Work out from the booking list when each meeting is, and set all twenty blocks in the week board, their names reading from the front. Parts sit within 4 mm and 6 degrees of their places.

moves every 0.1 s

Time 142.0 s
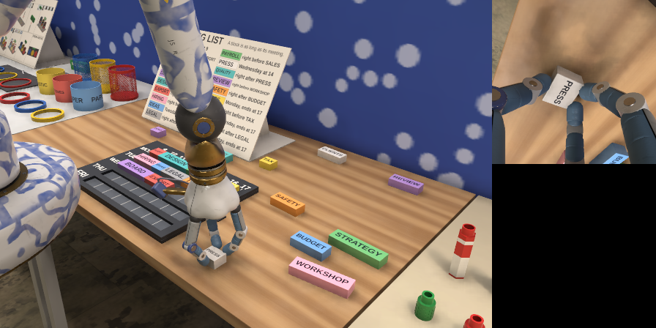C526 R486623416507599509567489573026t500466647i512508648m488508647e455484400

R500491500
R500484500
R499478502
R496473510499500500500
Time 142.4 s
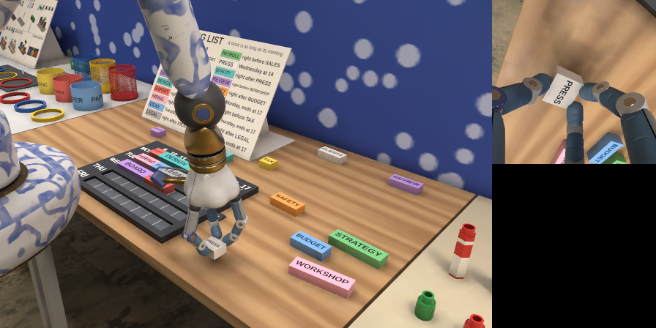C526 R486616416508599509567488573026t500466647i512508648m488508647e451479400

R491474521
R486482532
R484491539500501501500
R483496543
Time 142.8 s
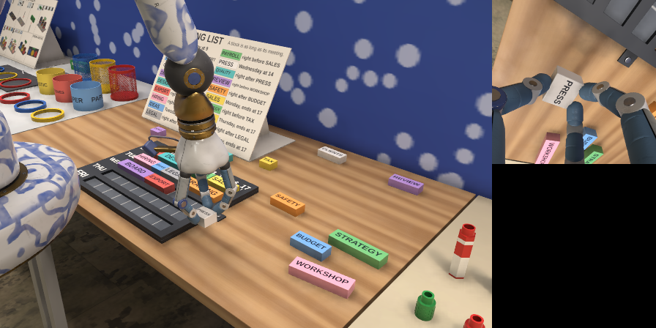C526 R481608429508599508567489573026t500466647i512508648m488508647e442473409

R482499544499500501500
R481500544499500501500
R480500545
R481500543500500501500
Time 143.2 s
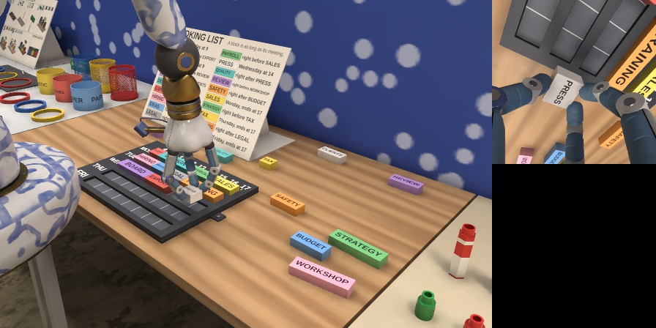C526 R473608448507600506568491573026t500466647i512508648m488508647e438473423

R481501542
R483505540500501501500
R486510535
R490516524
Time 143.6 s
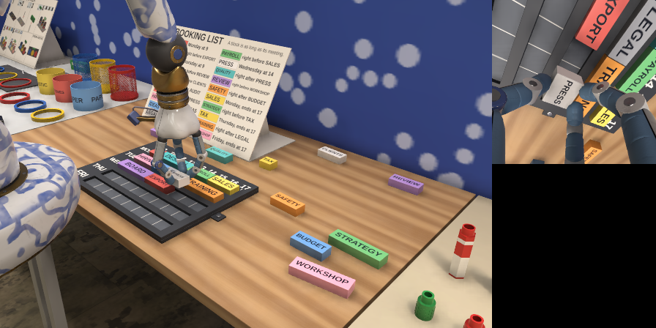C526 R465610465505600505569492572026t500466647i512508648m488508647e434476436

R495519512
R499516504
R500511501
R500506500
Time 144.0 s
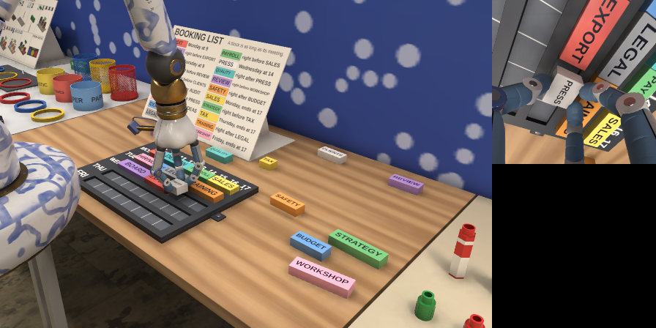C526 R464617468505600506569492572026t500466647i512508648m488508647e437480441

hold
hold
hold
R498501501
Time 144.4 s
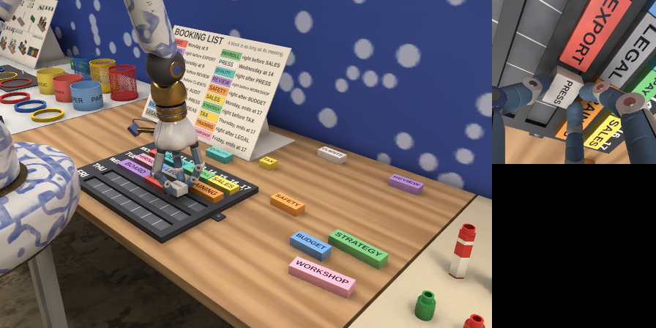C526 R464618468505600506569492572026t500466647i512508648m488508647e437481442

R497502501501500499500
R497502501502499499500
R497502501
R498501501501500500500
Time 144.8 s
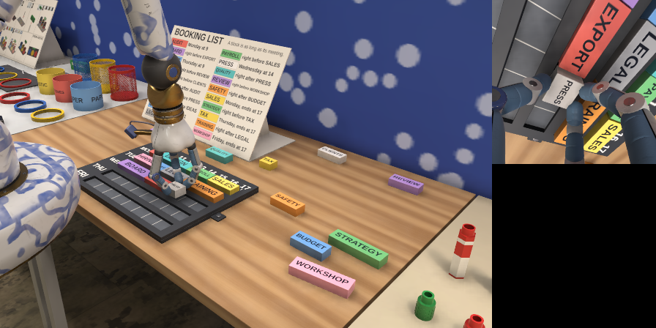C526 R463619469506600508568490573026t500466647i512508648m488508647e437481442

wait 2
R500500499
hold
R500500500
R500501500
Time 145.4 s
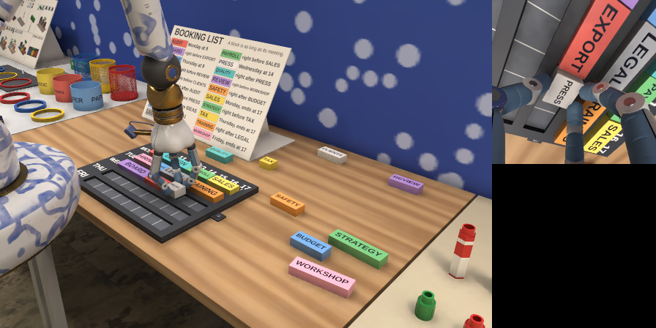C526 R463619469506599508568490573026t500466647i512508648m488508647e438481442

hold
R501501500
R500502500
hold
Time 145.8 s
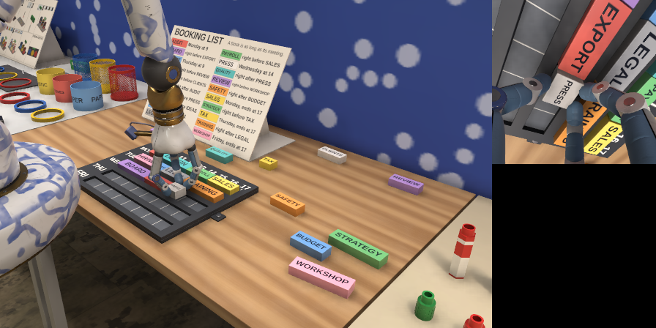C526 R463620469506599508568490573026t500466647i512508648m488508647e438482442

R500501501
R500501501
R499501501
hold
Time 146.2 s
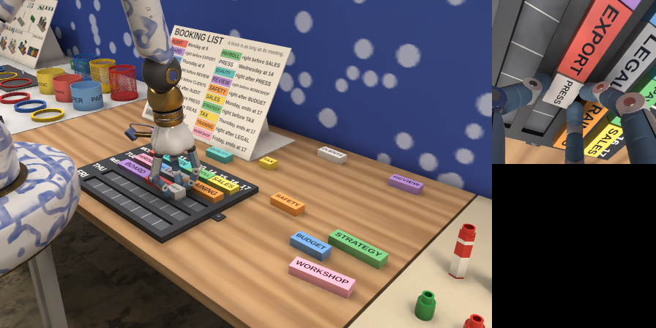C526 R462620469506599508568490573026t500466647i512508648m488508647e438482443

hold
hold
Rt500492501i503502500m497502500
Rt500491501
Rt500491501
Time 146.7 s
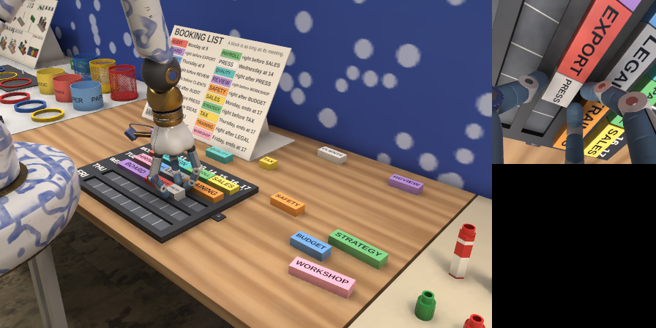C526 R462620469506599508568490573033t500460648i514509647m486509647e438482443

Rt500492500i503502500m497502500
Rt500493499i501501500m499501500
Rt500494499
hold
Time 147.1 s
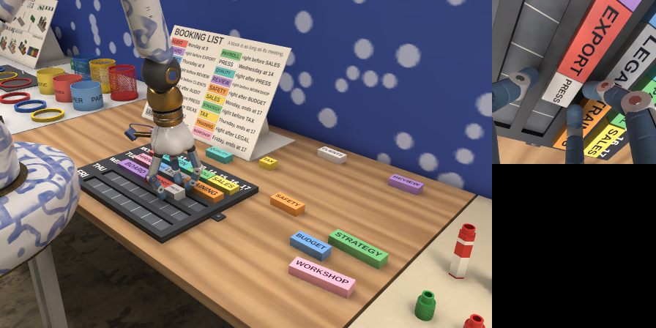C526 R462620469506599508568490573040t500452647i515510647m485510647e438482443

Rt500499500
Rt500501500
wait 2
R500495500
R500490500
R501484502i500499500m500499500
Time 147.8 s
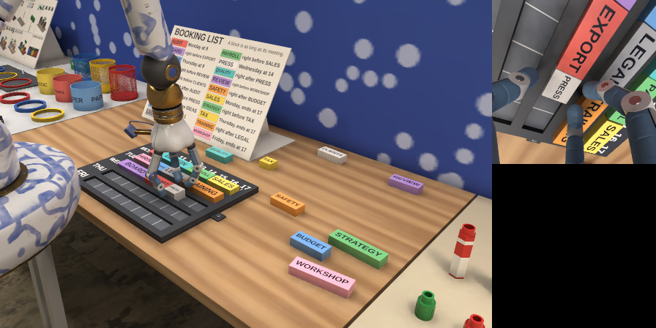C526 R462618469506599508568490573040t500453647i515510647m485510647e437480442

R503480507i501499500m499499500
R508480520
R513485533i501500499
R516493541500500500500
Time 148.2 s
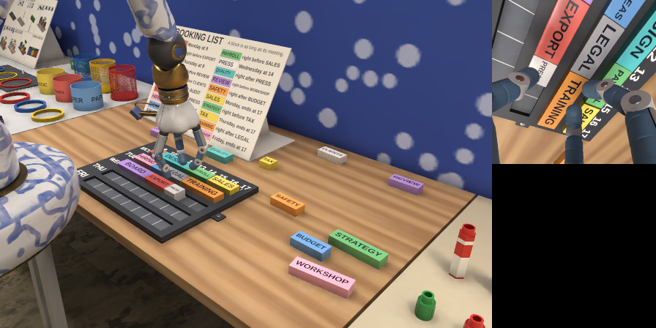C526 R465611475506599508568490573040t500453647i516509647m484509647e433478441

R518498545
R520499546501500499500
R521500546
R520500546
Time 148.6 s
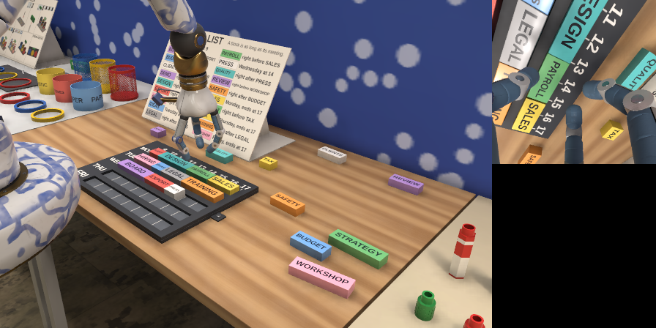C526 R473610495506599508568490573040t500453647i516510646m484509647e436486451

R519501546
R518502544501499499500
R517504541
R513508530501500499500
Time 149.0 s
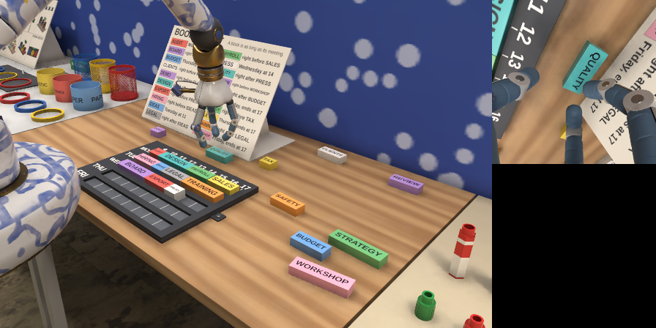C526 R481611516507599508567490573041t500453647i516510646m484509647e438498460

R509513520
R504513510
R501511503
R500506500
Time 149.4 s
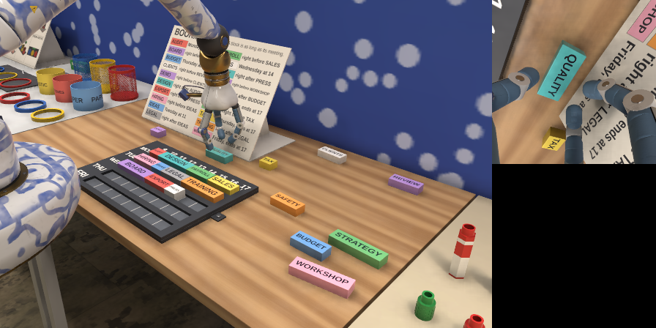C526 R484615522507599508568489573041t500453647i516510646m484509647e440505464

hold
hold
hold
R500501499
R500504499
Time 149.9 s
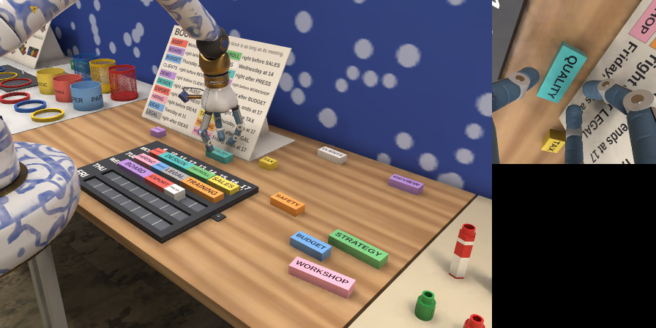C526 R484616522507599509567488573041t500453647i516510646m484509647e440505464

R500507500
R500509500
R499510500
R499511500
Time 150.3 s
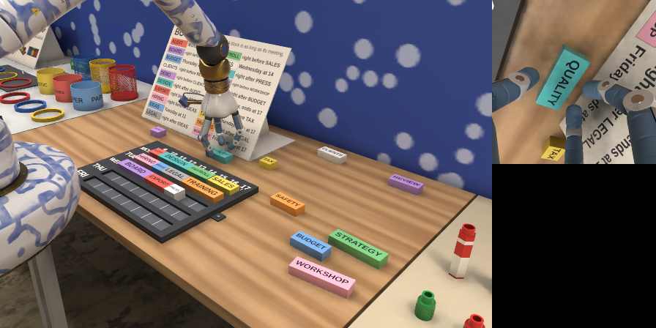C526 R484620522507599509568488573041t500453647i516510646m484509647e441507465

R500508500
R500505500
hold
hold
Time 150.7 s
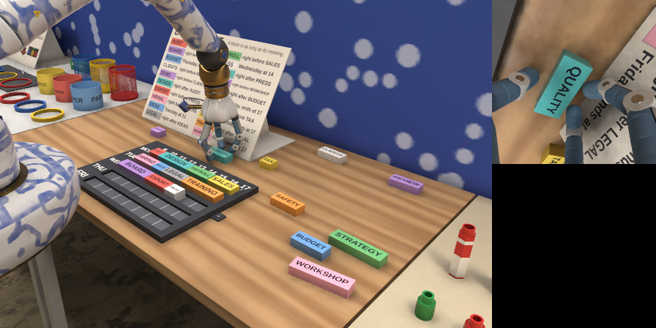C526 R484623522507599509568488573041t500453647i516510646m484509647e441509465

hold
Rt500508500
hold
Rt500508500
Rt500508500
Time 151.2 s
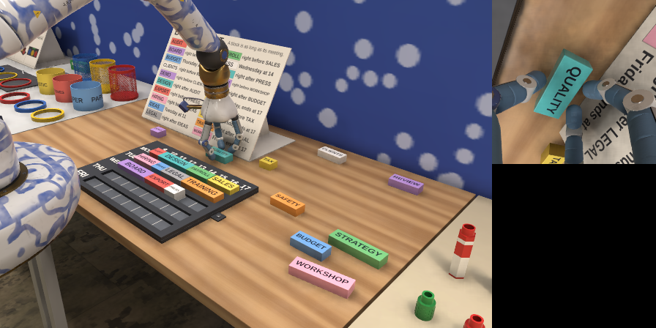C526 R484623522507599509567488573036t500460647i516510646m484509647e441509465

Rt500507500
Rt500507499
Rt500507499
Rt500509498
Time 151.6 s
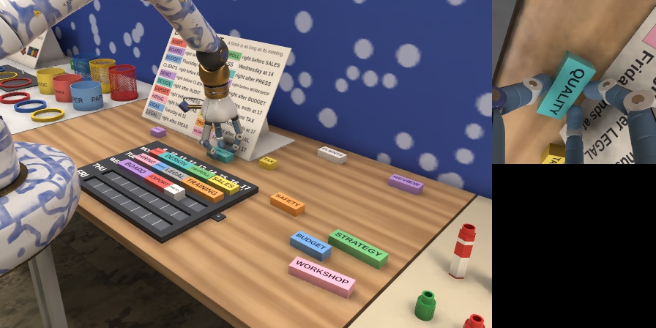C526 R484623522507599509567488573032t500466647i516510647m484510647e441509465

Rt500509498i501498500
Rt500509498i501497500m499498499
Rt500509498i501495500m499496499
Ri500494500m499494499
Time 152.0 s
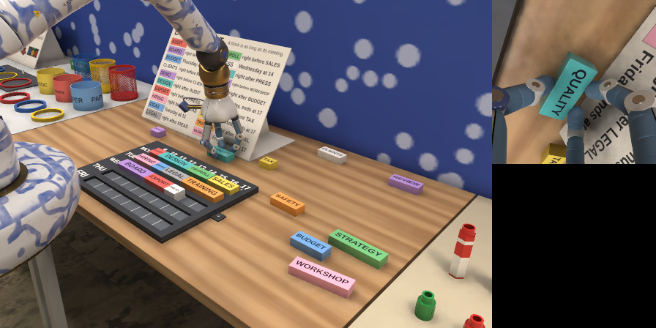C526 R484623522507599509567488573032t500469647i517512647m484512647e441509465

Rt500509497m500494499
R500496500
R500491500
R500484499
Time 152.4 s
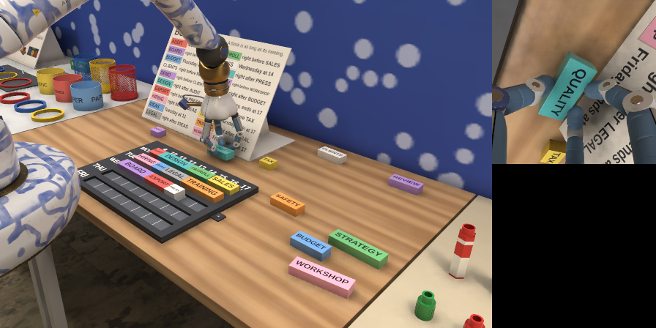C526 R484621522507599509567488573031t500469647i516511648m483511647e441508465

R499478498
R498474490
R497473480
R495480468
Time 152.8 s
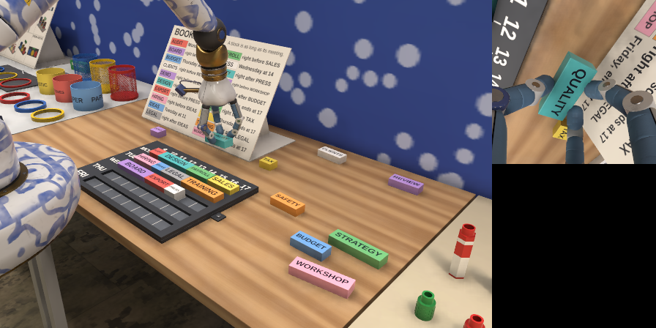C526 R483610516508599510567488573031t500469647i517511648m483511647e439498460

R493489460
R493495456
R492498454
R492499455
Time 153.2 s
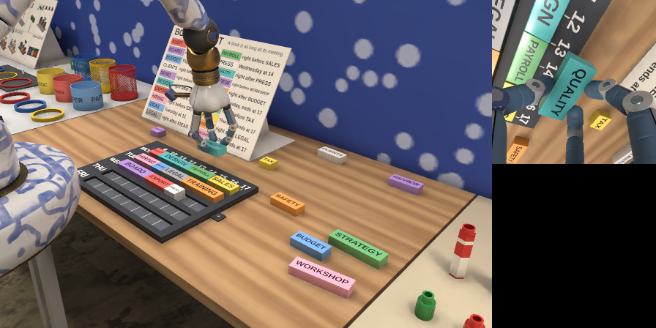C526 R479608496508599510567488573031t500469647i517511648m483511647e438487450

R493499454
R493500455
R492500455499500501500
R492500455
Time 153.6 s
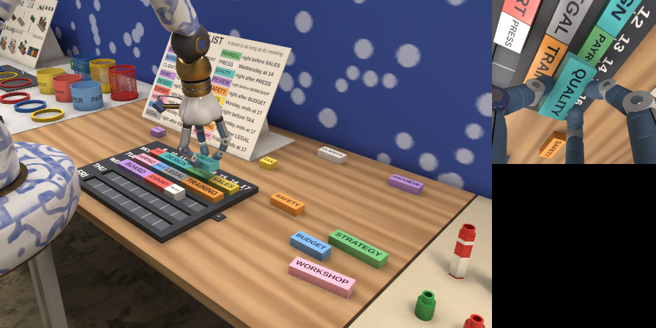C526 R476608477507599509567488573031t500469647i517511648m483511647e437480440

R493501456
R494505458
R494510463
R496515476
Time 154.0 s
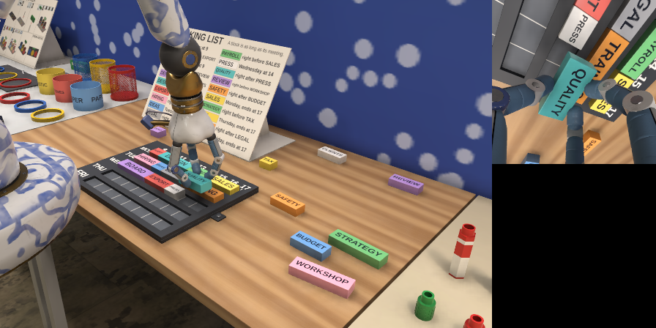C526 R473611460507599509567488573031t500469647i517511648m483511647e439476431

R498518489
R499516496499501500500
R499511498
R500505500
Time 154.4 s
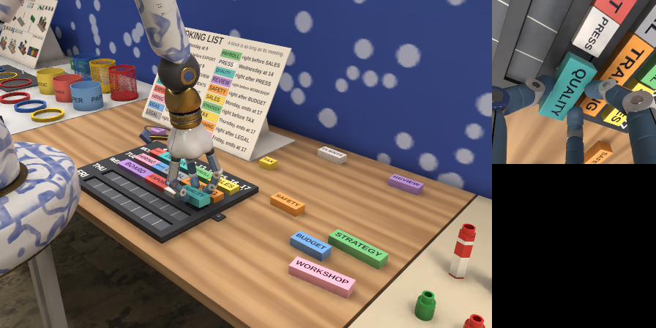C526 R473617458507599508568489572031t500469647i517511648m483511647e443480432

hold
R500500500
hold
hold
R499501501501500500500
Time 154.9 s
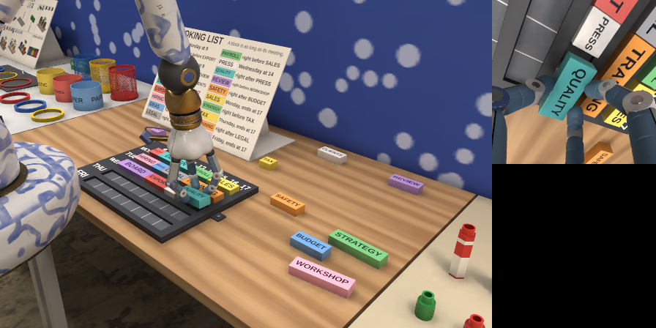C526 R473617458507599508568489572031t500469647i517511648m483511647e443480433

R499502502502499501500
R498502502502499501500
R498502501502500501500
R497502501502500501500
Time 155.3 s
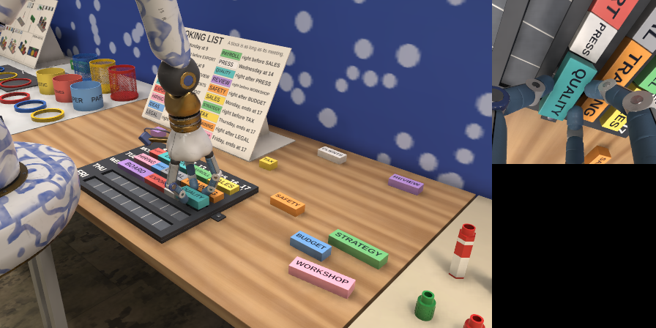C526 R472618459506599511568488573031t500469647i517511648m483511647e445481431

R498502501502499500500
R499501500502499500500
R499500500
hold
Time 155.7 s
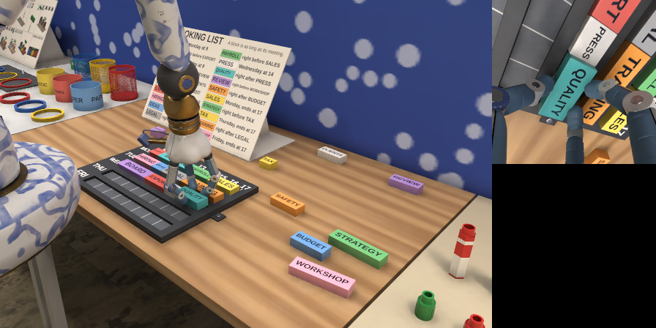C526 R472619459506599514567486573031t500469647i517511648m483511647e446481429

hold
R500500500
hold
R500501500
hold
R500501500
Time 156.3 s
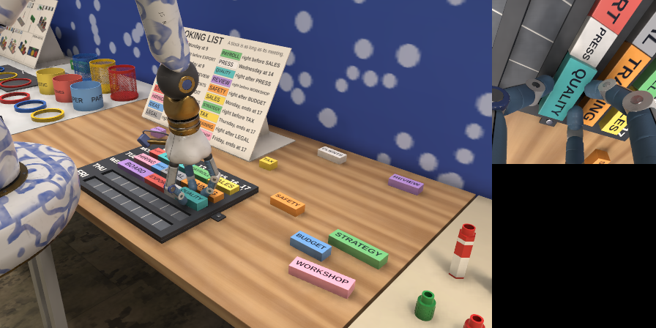C526 R472619459505599514567486573031t500469647i517511648m483511647e447482429

R500501500
R500501500
R500501500
R500501500
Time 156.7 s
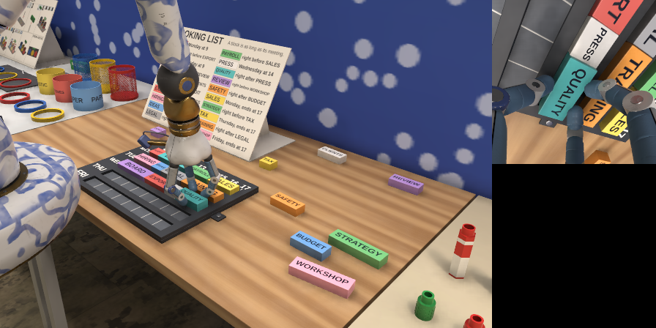C526 R472620459506599514567486573031t500469647i517511648m483511647e447482430

R501501500
R501501500
hold
hold
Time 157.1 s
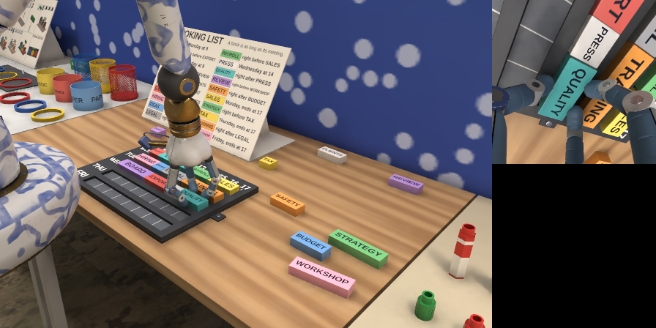C526 R472620459505599513567486573031t500469647i517511648m483511647e447482430

Rt500493500i503502500m497502500
hold
Rt500493500m497502499
Rt500491501i503502500m497502500
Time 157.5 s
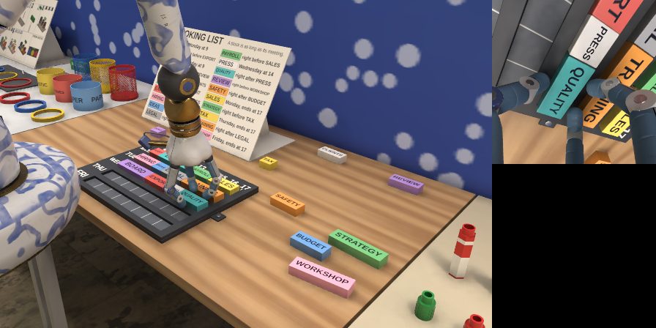C526 R472620459506599514567486573039t500464647i519513648m481512646e447482430

Rt500491501i501501500m499501500
Rt500490501
Rt500490501m500500501
Rt500496500
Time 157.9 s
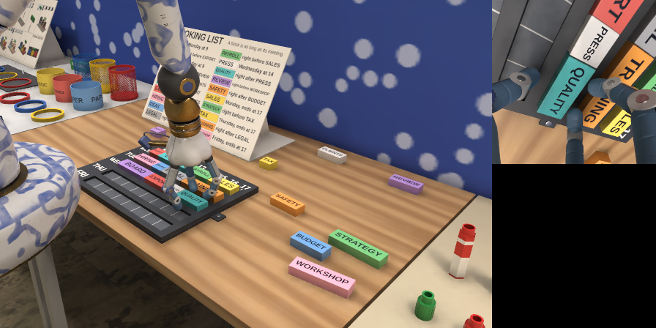C526 R472620459505599513567486573048t500452648i520513648m480513646e447482430

Rt500501499
Rt500504499
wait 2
R500496500
R500490500
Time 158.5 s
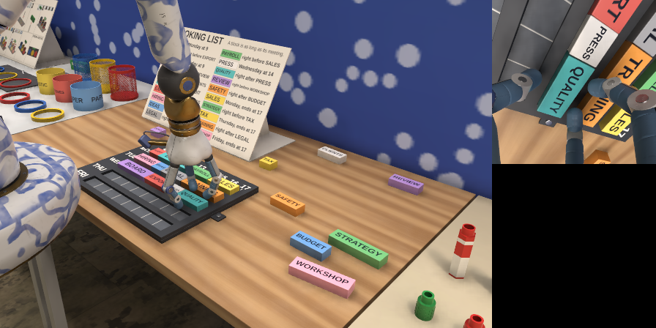C526 R472619459505599514567486573046t500456647i520513648m480513647e447482430

R503483498i500499500
R508480495m499500500
R519482488499501500500i501499499
R530487482t500499500
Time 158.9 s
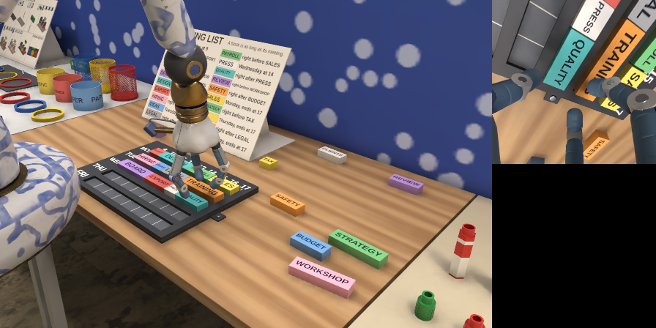C526 R478611456506599513568487573046t500456647i520512647m479513647e444478424

R538493477499500500500
R542497474
R543499474499500499500
R543500474
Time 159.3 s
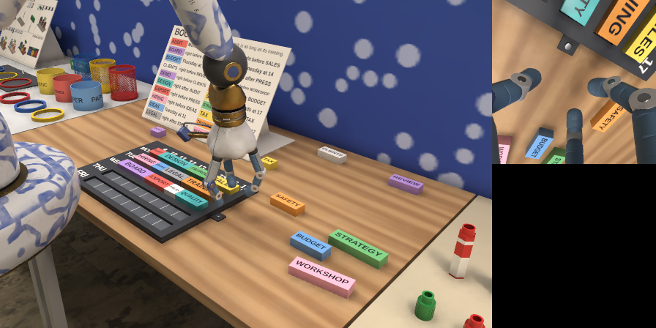C526 R496610445506599512567487573047t500455647i521512647m479513647e450480416

R543500474499501499500
R543500475498501499500
R544500474
R543501474
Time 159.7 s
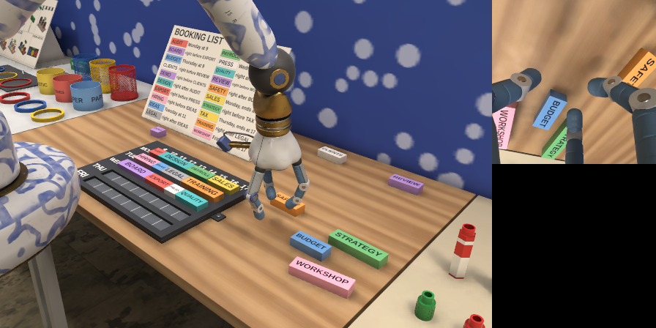C526 R515610434506599510568489573047t500455647i521512647m479513647e458487409

R540502475499501499500
R536504479
R528509484
R519513488
